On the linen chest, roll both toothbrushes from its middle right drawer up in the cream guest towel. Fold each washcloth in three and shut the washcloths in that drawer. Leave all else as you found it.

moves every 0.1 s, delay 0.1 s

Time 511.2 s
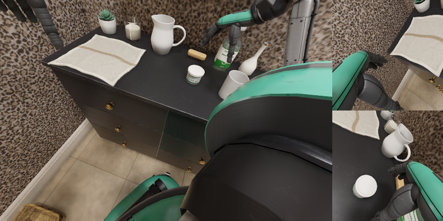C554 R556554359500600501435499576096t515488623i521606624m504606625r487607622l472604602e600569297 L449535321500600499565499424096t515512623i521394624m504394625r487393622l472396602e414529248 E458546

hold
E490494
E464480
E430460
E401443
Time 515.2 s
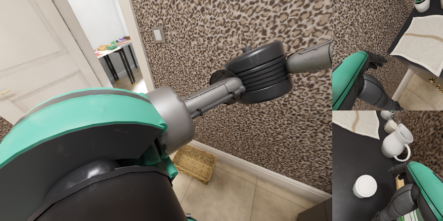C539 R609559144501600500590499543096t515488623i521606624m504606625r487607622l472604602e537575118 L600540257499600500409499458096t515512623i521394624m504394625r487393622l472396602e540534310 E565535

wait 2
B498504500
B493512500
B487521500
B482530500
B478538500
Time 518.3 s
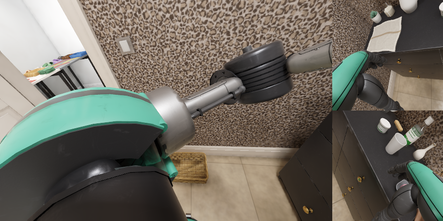C539 R609559144501600500591499543096t515488623i521606624m504606625r487607622l472604602e537575118 L600540257499600500409499458096t515512623i521394624m504394625r487393622l472396602e540534310 E565535

B489504416
B489503418
B490503421
B490503426
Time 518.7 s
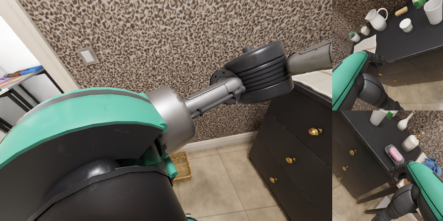C539 R609559144501600500590499543096t515488623i521606624m504606625r487607622l472604602e537575118 L600540257499600500409499458096t515512623i521394624m504394625r487393622l472396602e540534310 E565535

B491503432
B492502438
B493502445
B494502454
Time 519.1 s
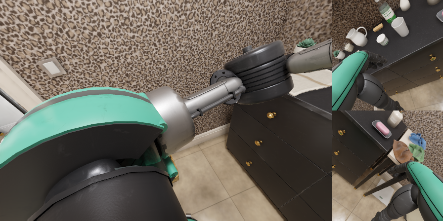C539 R609559144501600500590499543096t515488623i521606624m504606625r487607622l472604602e537575118 L600540257499600500409499458096t515512623i521394624m504394625r487393622l472396602e540534310 E565535

B495502463
B496501471
B497501481
B499500491
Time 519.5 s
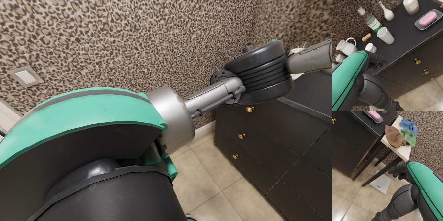C539 R609559144501600500590499543096t515488623i521606624m504606625r487607622l472604602e537575118 L600540257499600500409499458096t515512623i521394624m504394625r487393622l472396602e540534310 E565535

hold
hold
hold
hold
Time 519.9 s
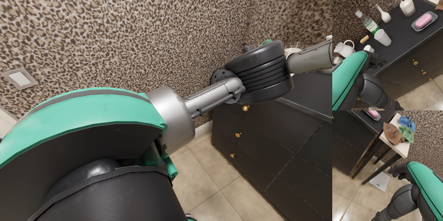C539 R609559144501600500590499543096t515488623i521606624m504606625r487607622l472604602e537575118 L600540257499600500409499458096t515512623i521394624m504394625r487393622l472396602e540534310 E565535

hold
E489499
E465498
E433496
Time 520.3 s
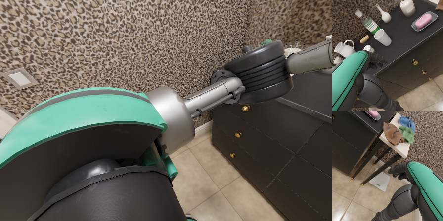C539 R610559145501600500590499543096t515488623i521606624m504606625r487607622l472604602e538575118 L600540257499600500410499457096t515512623i521394624m504394625r487393622l472396602e539534310 E565535

E399493
E372491
E353490
E345490
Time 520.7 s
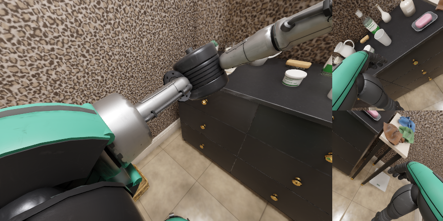C542 R633558187501600500570499572096t515488623i521606624m504606625r487607622l472604602e575574137 L585539289499600500430499429096t515512623i521394624m504394625r487393622l472396602e509533318 E545534

E348490
E362491
E387492
E420494
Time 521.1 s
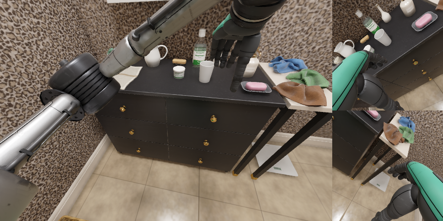C543 R633558272501600501514499599096t515488623i521606624m504606625r487607622l472604602e615573197 L534539326500600499485499401096t515512623i521394624m504394625r487393622l472396602e456532305 E508531

hold
hold
hold
hold
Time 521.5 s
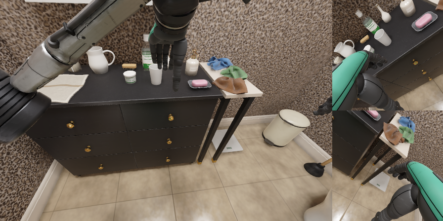C542 R617558305500600501488499599096t515488623i521606624m504606625r487607622l472604602e619573228 L507539331500600499512499401096t515512623i521394624m504394625r487393622l472396602e438533290 E492530

hold
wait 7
R500501500 L500501500
R500505500e499507503 L500505500e500505502
R500511501e498515507 L500512501e499511504
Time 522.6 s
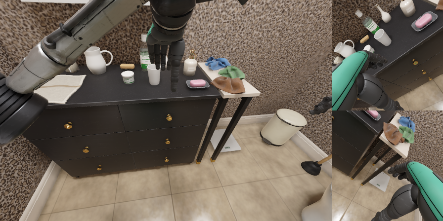C542 R617558305500600501487499599096t515488623i521606624m504606625r487607622l472604602e619573229 L507539331500600499512499401096t515512623i521394624m504394625r487393622l472396602e437533290 E492530

R499518501499500500500e497523510 L499519502499500500500e498517507
R499522502e496528510 L499523503e496519508
R500527501e495531509 L500528502e494520508
R500528501e495532508 L500528500e493519508
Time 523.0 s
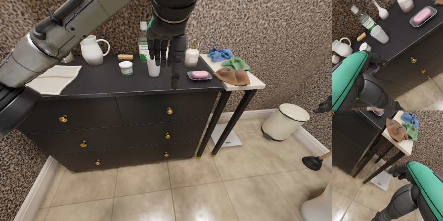C544 R617557301500600500487500599096t515488623i521606624m504606625r487607622l472604602e619573227 L507539328500600498512498401096t515512623i521394624m504394625r487393622l472396602e437530288 E492530

R500524500e497529508 L500525500e494518509
R500521500499500500500e499527509 L500522500499500500500e496517509
R500521500e499526510 L500521500e497517509
R500521500e499527509 L500521500e496517509
